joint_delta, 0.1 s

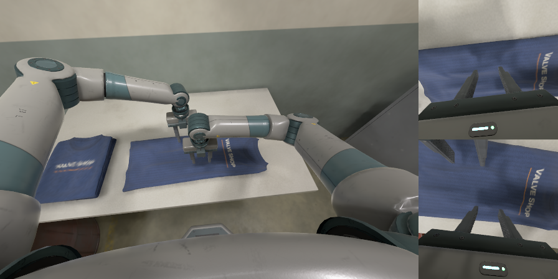R joints 58 18 -84 113 -123 97 -90, 467 -1 908, 6 0 -100, 1 -100 0, 60. L joints 87 19 -115 90 90 -65 -104, 592 68 911, -6 0 -100, 7 -100 0, 61. Torso joints 844. Base. Head -5 55. Camera 129 -6 1558, 57 -5 -82, -9 -100 0

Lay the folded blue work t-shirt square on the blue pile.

R496473489470490489487500 L484468505463501501483500 E499500
